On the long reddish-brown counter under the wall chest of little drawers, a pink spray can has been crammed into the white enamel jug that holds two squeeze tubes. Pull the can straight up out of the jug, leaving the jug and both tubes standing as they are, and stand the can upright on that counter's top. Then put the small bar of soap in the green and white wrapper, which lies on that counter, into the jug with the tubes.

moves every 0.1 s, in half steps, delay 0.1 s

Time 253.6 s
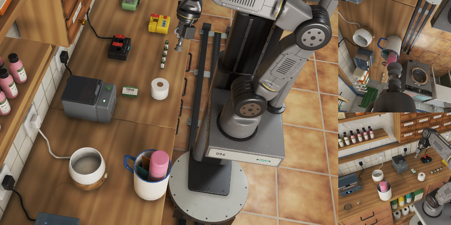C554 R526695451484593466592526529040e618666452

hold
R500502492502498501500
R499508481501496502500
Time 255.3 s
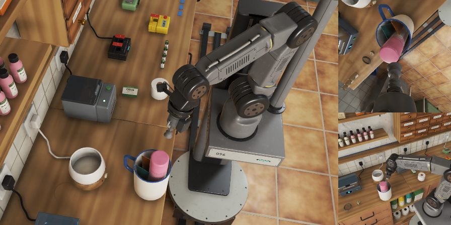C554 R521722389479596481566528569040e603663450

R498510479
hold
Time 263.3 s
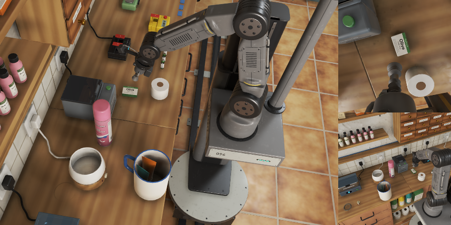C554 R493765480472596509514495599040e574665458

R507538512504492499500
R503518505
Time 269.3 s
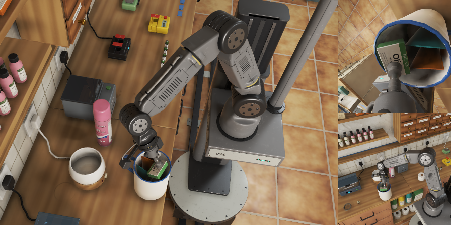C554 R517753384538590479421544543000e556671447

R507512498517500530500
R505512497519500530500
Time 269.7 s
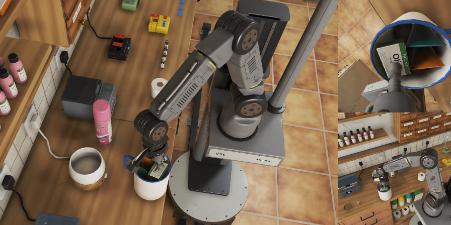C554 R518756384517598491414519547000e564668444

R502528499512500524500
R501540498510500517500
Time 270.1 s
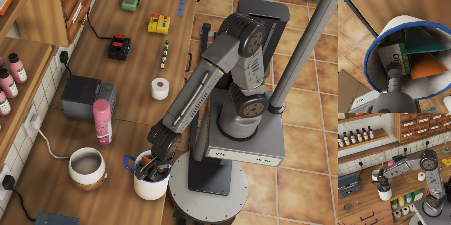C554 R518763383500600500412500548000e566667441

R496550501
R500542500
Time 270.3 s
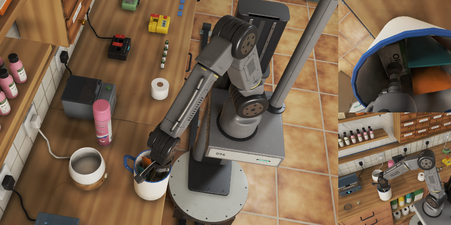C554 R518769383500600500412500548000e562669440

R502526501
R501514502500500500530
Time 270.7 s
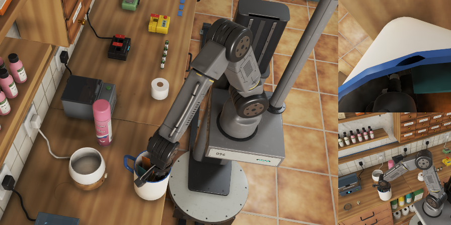C554 R518775384500600500412500548000e558671439

hold
hold
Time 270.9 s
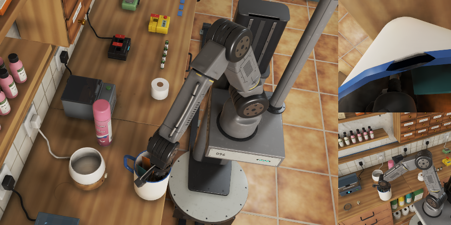C554 R518774384500600500412500548040e558671439

hold
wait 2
R500486500
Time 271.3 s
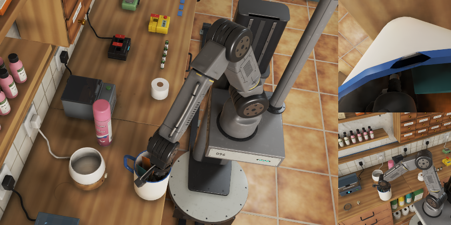C554 R518774384500600500412500548040e558671439

R501468498
R501440498
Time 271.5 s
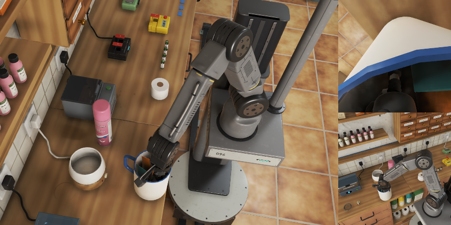C554 R518773384500600500412500548040e559670439

R498416499
R500402500497500503500
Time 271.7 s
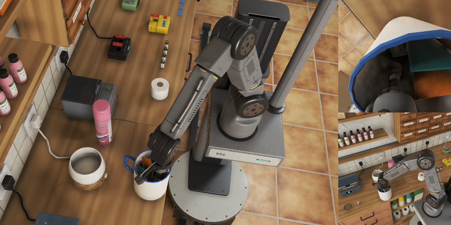C554 R518767383500600500412500548040e563669440

R502398501493500509500
R507394506488500513500
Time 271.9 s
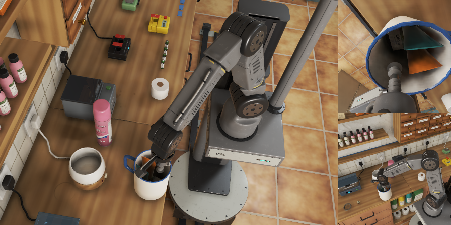C554 R518753383498600498412499548040e574665443

R513394512483500518500
R518402516482500520500
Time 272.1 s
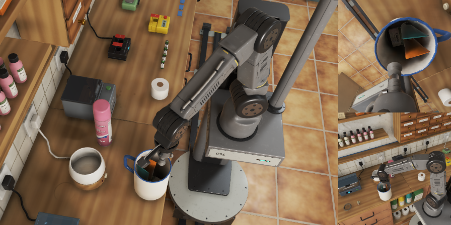C554 R519741384492599493412496548040e587663445

R520416516485500517500
R516438511489500511500
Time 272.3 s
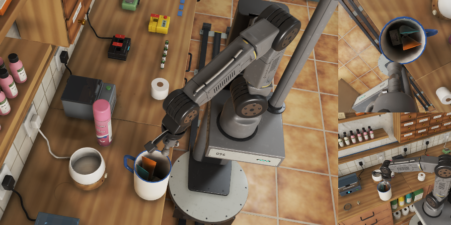C554 R521733386486598487413494548040e593662446

R510462507494500507500
R503484503497500503500
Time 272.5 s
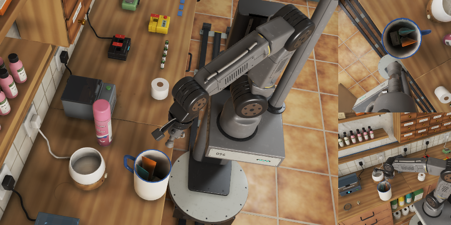C554 R523725387481597483413492548040e601663447

R500496500e510502494
hold
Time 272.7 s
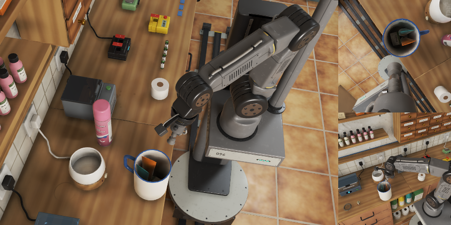C554 R523723387480596481413491548040e604663447

hold
hold
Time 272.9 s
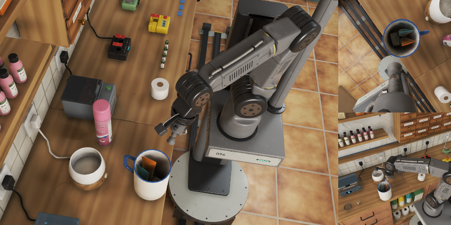C554 R523723387480596481413491549040e604663446

hold
hold
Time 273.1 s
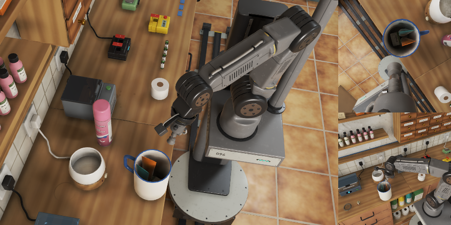C554 R523723387480596481413491549040e604663446

hold
hold
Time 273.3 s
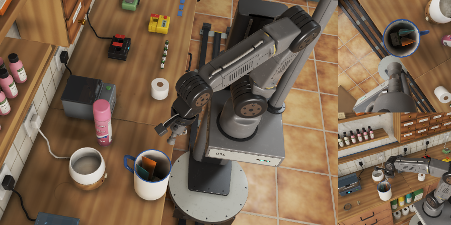C554 R523723387480596481413491549040e604663446

hold
hold
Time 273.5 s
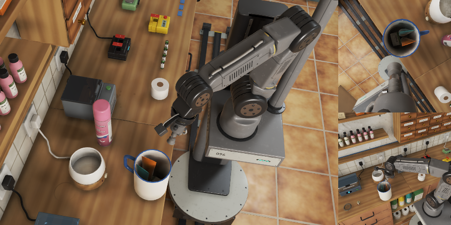C554 R523723387480596481413491549040e604663446

hold
hold
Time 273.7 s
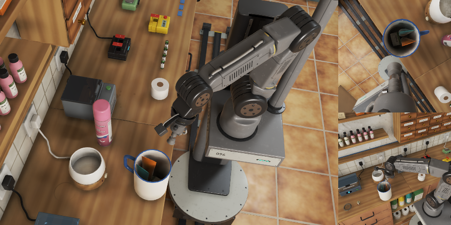C554 R523723387480596481413491549040e604663446

done
